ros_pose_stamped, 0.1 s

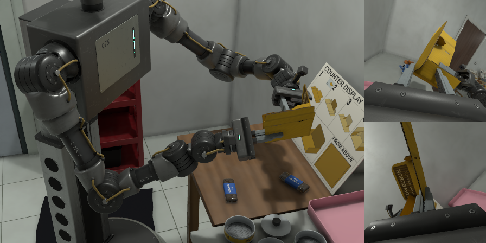R 633 22 342, 85 47 22, 51 -64 -58, 1. L 649 142 342, 46 -88 9, -88 -44 16, 52. Camera 910 -1063 1142, -38 72 -57, 88 47 1
right_pose: {position: {x: 0.6327, y: 0.0224, z: 0.3420}, orientation: {x: -0.621, y: 0.040, z: -0.660, w: 0.421}}
right_gripper: {position: 0.0013}
left_pose: {position: {x: 0.6491, y: 0.1421, z: 0.3415}, orientation: {x: 0.602, y: -0.302, z: 0.599, w: 0.432}}
left_gripper: {position: 0.0524}

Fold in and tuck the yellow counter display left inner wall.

right_pose: {position: {x: 0.6325, y: 0.0226, z: 0.3423}, orientation: {x: -0.623, y: 0.019, z: -0.674, w: 0.396}}
right_gripper: {position: 0.0000}
left_pose: {position: {x: 0.6555, y: 0.1370, z: 0.3303}, orientation: {x: 0.624, y: -0.248, z: 0.560, w: 0.485}}
left_gripper: {position: 0.0595}
